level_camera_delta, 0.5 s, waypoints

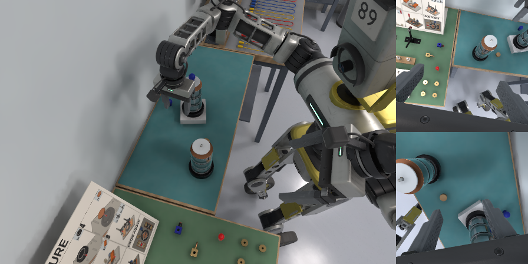R -71 618 493, 0 100 0, -92 0 39, 61. L 182 441 199, -56 80 21, 35 0 94, 110. Base. Camera 867, 0 84 54, 100 1 0

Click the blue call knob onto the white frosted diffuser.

R448549620501431500481 L500500500500500500500 B500500500
